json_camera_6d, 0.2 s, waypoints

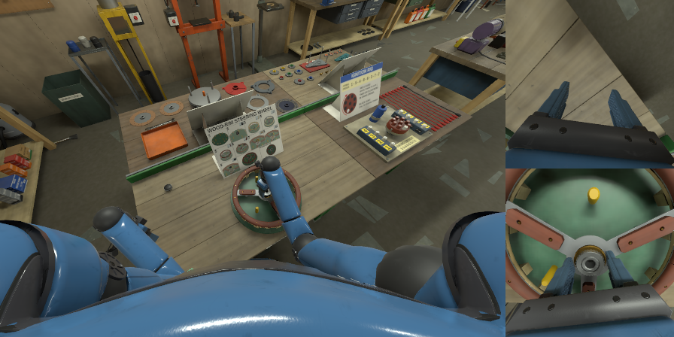R 69 111 853, 0 56 83, 74 -56 38, 57. L -444 279 708, 0 55 83, -93 -32 21, 71. Base. Camera 848, 0 -55 -83
{"right": {"position": [0.069, 0.111, 0.853], "rotation": [-0.676, -0.612, 0.410, 0.737, -0.562, 0.375], "gripper": 0.057}, "left": {"position": [-0.444, 0.279, 0.708], "rotation": [-0.377, 0.771, -0.513, -0.926, -0.317, 0.205], "gripper": 0.071}, "base": [0.000, 0.000, 0.000]}

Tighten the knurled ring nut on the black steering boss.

{"right": {"position": [0.070, 0.112, 0.855], "rotation": [-0.814, -0.482, 0.324, 0.580, -0.677, 0.452], "gripper": 0.057}, "left": {"position": [-0.444, 0.278, 0.708], "rotation": [-0.377, 0.771, -0.513, -0.926, -0.317, 0.205], "gripper": 0.071}, "base": [0.000, 0.000, 0.000]}
